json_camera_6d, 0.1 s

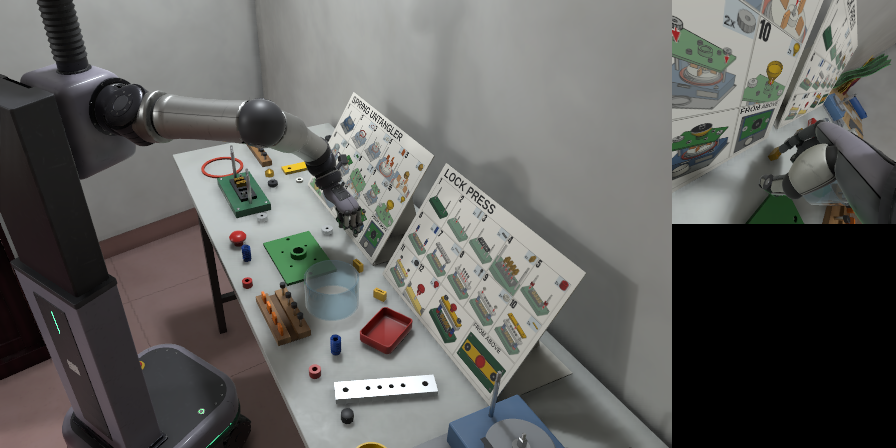R 30 10 1413, 2 82 57, 67 41 -62, 23, tips 13 14 105, 12 64 106, 5 37 62, -8 34 55. Base. Camera 887, -2 -82 -57
{"arm": {"position": [0.030, 0.010, 1.413], "rotation": [0.743, -0.392, 0.542, 0.669, 0.414, -0.618], "gripper": 0.023, "thumb": [0.013, 0.014, 0.105], "index": [0.012, 0.064, 0.106], "middle": [0.005, 0.037, 0.062], "ring": [-0.008, 0.034, 0.055]}, "base": [0.000, 0.000, 0.000]}

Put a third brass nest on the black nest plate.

{"arm": {"position": [0.052, 0.051, 1.377], "rotation": [0.824, -0.331, 0.459, 0.566, 0.456, -0.687], "gripper": 0.023, "thumb": [0.013, 0.015, 0.105], "index": [0.012, 0.064, 0.106], "middle": [0.005, 0.037, 0.062], "ring": [-0.008, 0.034, 0.055]}, "base": [0.000, 0.000, 0.000]}
